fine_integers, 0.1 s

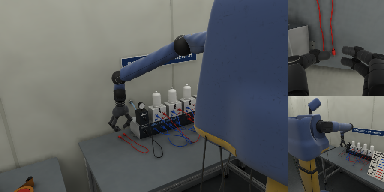R 904 78 98, 12 -1 -99, 3 100 0, 24, tips 0 -24 159, 15 22 160, -15 23 160. Base. Camera -361 719 799, 79 -52 -32, -57 -82 -6
90374,7818,9844,516,30186,-64,2415,0,-2411,15852,1517,2236,16014,-1517,2271,15972,0,0,0

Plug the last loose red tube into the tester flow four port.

93918,7221,7974,-1837,29967,218,2415,0,-2428,15855,1517,2221,16011,-1517,2278,15965,-3,3,6
